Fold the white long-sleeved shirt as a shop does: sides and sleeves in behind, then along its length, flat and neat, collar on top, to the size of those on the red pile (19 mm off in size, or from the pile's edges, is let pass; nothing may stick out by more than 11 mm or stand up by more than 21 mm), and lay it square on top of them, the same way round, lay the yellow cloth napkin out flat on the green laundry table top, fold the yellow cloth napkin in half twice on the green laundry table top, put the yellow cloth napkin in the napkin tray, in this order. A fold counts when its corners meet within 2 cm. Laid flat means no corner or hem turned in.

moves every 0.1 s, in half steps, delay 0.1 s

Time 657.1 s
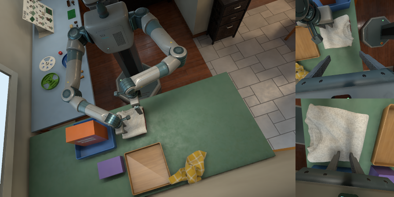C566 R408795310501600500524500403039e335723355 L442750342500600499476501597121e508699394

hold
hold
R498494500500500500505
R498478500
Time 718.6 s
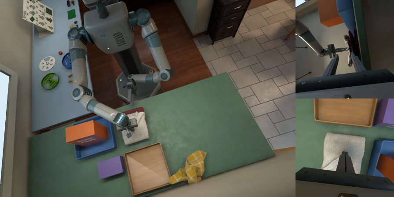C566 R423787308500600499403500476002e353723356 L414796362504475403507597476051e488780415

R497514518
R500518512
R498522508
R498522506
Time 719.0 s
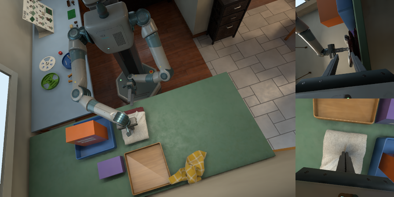C566 R423790311501600500403501476002e350725356 L414796362504475403507597476051e488780415

R498518506
R500512504
R500506504
hold
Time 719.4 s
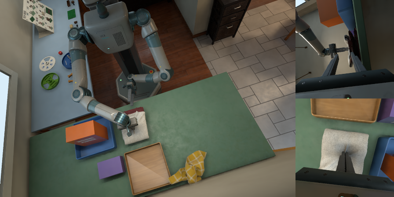C566 R423793311501600500403501476002e350727356 L414796362504475403507597476051e488780415

hold
hold
hold
R500498502500500502514
R500500502498500502540
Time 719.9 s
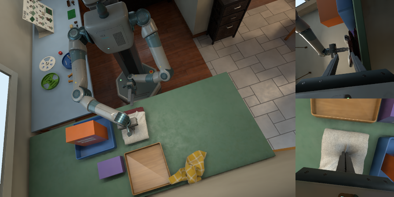C566 R423794311501600500403501476005e350727356 L414796362504475403507597476051e488780415

hold
R498498502498500500503
R498490502500500500500
R500482504e506484498
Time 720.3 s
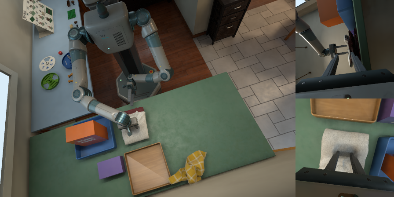C566 R423794311500600499403500476045e350727356 L414796362504475403507597476051e488780415

R500472504
R502468504500500500528
R500474502
R502482502500500500537
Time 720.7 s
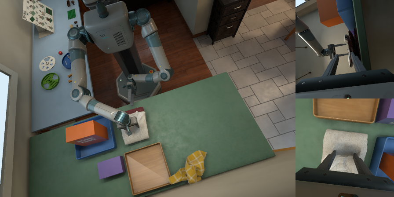C566 R423790311500600500403500476073e350724356 L414796362504475403507597476051e488779416

R500490504
R500494508500500500514
R500500508
R500506506
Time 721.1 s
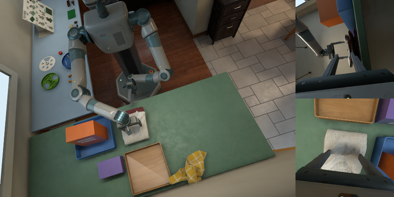C566 R423788312500600500403500476116e350723356 L414796362504475403507597476051e488779416

R500510504
R498512502
R498508502
hold
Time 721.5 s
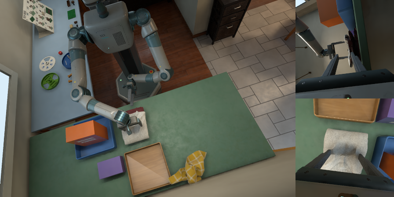C566 R423790312500600500403500476116e350724356 L414796362504475403507597476051e488779416

hold
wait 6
R500494506 L506500506504500500500e514506511
R500490508 L514500513508500500505e527510521
R497484516 L527504523516500503500e549514538
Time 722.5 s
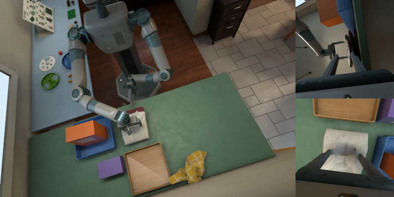C566 R423790312500600500403500476116e350725356 L415796362504476403507597476051e489780416

R495480526 L539504531522500503500e564512550
R491484534 L549506538528500501500e574512563
R491492538 L552504542530500501500e578508567
R490504542 L550502542530500501500e573506569
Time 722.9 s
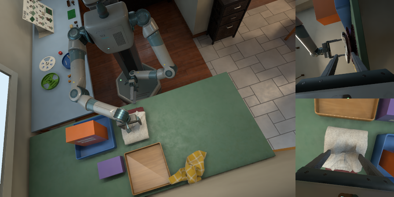C566 R422788316500600499403500476116e347724355 L421797367505488401506599489056e498782424

R488512542 L549498538528500501505e568502565
R491514536 L539496529522500501500
R493512524 L527496521516500501500
R495506514 L514496513
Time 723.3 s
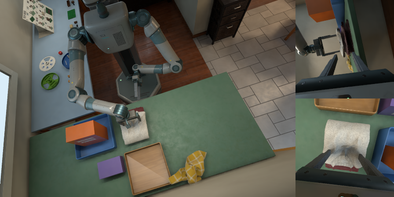C566 R421789322500600499403500476116e342727355 L429798373504506400505600506061e510783435

hold
hold
L500498502500500500503
hold
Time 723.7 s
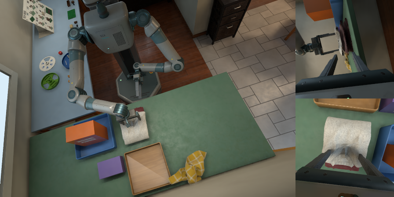C566 R420790324500600500403500476116e341727356 L431798374504510401505599510061e512782436

L500498502500500500494
hold
hold
hold
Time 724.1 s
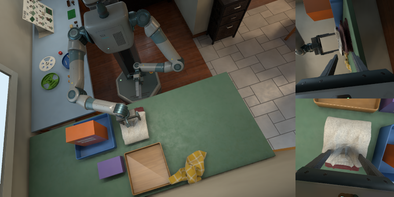C566 R420790324500600500403500476116e341727356 L431798374504510401505599510058e512782436

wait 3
R498506502
R498516502
R498524502
R500524502
R500520502
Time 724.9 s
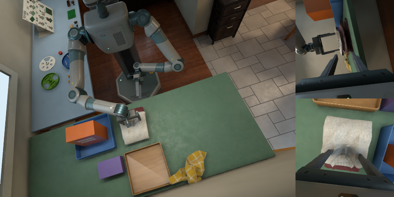C566 R420793324500600500403500476116e341729356 L431798375504510401505599510058e512782436

R500514502
R498506502
R498502502
R498500504 L498500500
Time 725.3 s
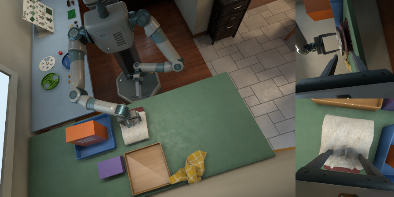C566 R420795324500600500403500476116e342730356 L431798375504510401505599510058e512782436

R498502506
R498502510
R495502514
R495502518
R495502520
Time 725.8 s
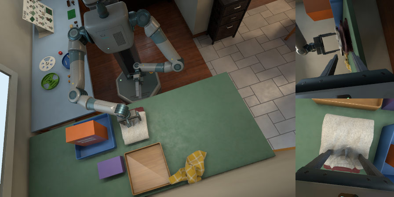C566 R420795325500600499403499476117e341730356 L431798374504510401505599510058e512782436

R495502522
R493502522
R493502522
R493502522
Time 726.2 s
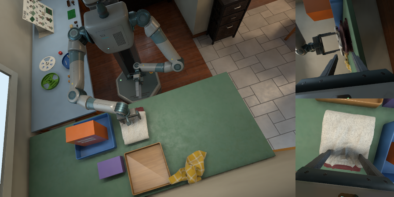C566 R420795328500600499403500476116e339731356 L431798374504510401505599510058e512782436

R493502522
R493502520
R495502520
R495502520
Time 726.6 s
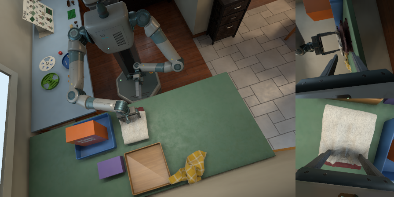C566 R419795331500600499403500476116e338732356 L431798374504510401505599510058e512782436

R495502522
R493502520
R493500520
R495500518
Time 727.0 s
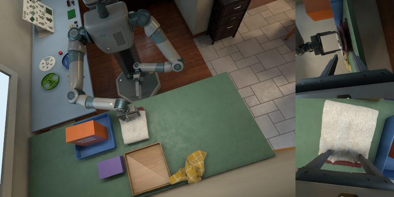C566 R418796334500600499403500476116e336733357 L431798374504510401505599510058e512782436

R495502516
R496502512
R496500510
R498500506
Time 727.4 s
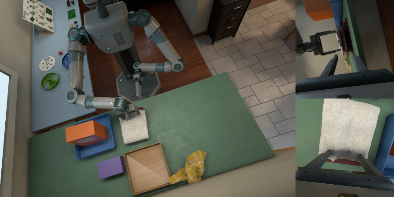C566 R418796336500600499403500476116e335733357 L431798374504510401505599510058e512782436

hold
hold
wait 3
R500488502
R500476502
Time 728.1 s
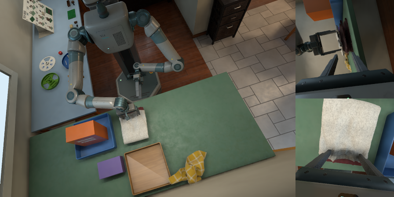C566 R417796336500600500403500476116e335733357 L431798374504510401505599510058e512782436

R502462498
R502456492502502500500
R505460476
R508474458
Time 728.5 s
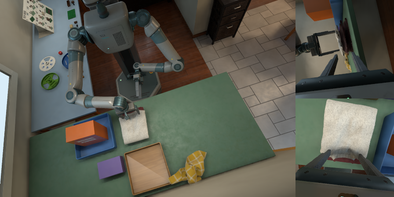C566 R418791336500600500403500476116e336731356 L431798374504510401505599510058e512782436

R512484442
R515490433
R515494429
R515500431
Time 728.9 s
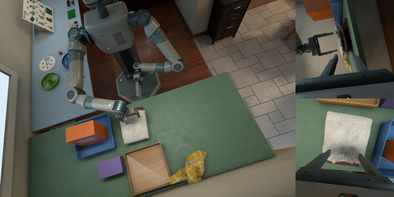C566 R420788327500600501403500477116e340728356 L431798374504510401505599510058e512782436

R512512444
R509524462
R503530482
R500528494
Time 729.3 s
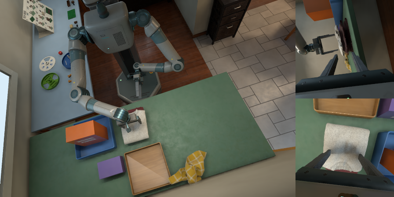C566 R422790316500600502403500477116e347727356 L431798374504510401505599510058e512782436

R498518500
hold
hold
R498500502
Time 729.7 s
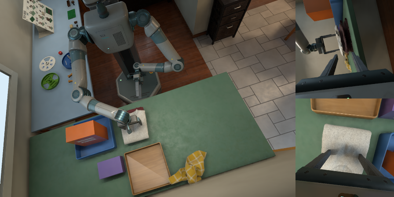C566 R422793315500600501403500477116e348729356 L431798374504510401505599510058e512782436

hold
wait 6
R498506502
R498510502
hold
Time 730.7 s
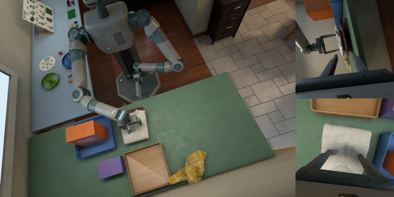C566 R422794315500600501403500477116e348729356 L431798374504510401505599510058e512782436

hold
R498504502
hold
hold
R498504502
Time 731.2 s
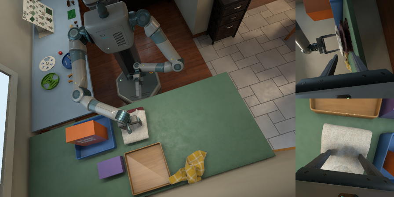C566 R422795315500600501403500477116e348729356 L431798374504510401505599510058e512782436

R498504504
R498504508
R496504510500500500500
R495504514
R495506516
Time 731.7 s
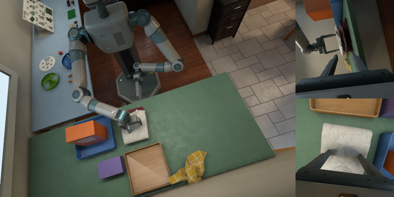C566 R422795316500600500403500477116e348730356 L431798374504510401505599510058e512782436

R495506520
R495504520
R493504520502500500497
R493504520502500500509
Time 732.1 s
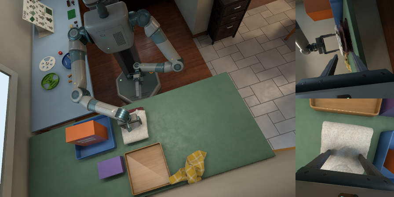C566 R422795318500600499403499477117e346730356 L431798374504510401505599510058e512782436

R493506520
R495506522
R495506522
R495506522
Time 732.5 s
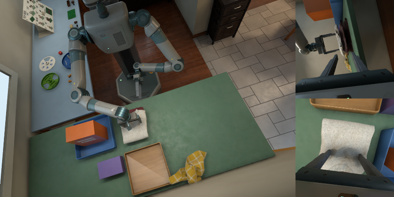C566 R421795320500600499403499477116e344731356 L431798374504510401505599510058e512782436

R493506522
R493506522
R493506520
R493506520
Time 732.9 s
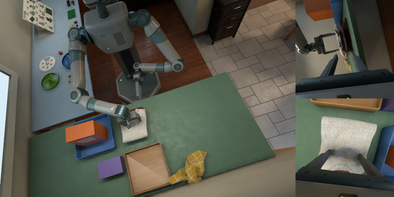C566 R420795323500600499403499477116e342732357 L431798374504510401505599510058e512782436

R493506520
R495506520
R495506518
hold
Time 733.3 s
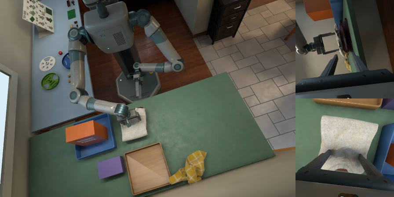C566 R420795325500600499403499477116e341732357 L431798374504510401505599510058e512782436

hold
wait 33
R498504504
R498504500
R500504496
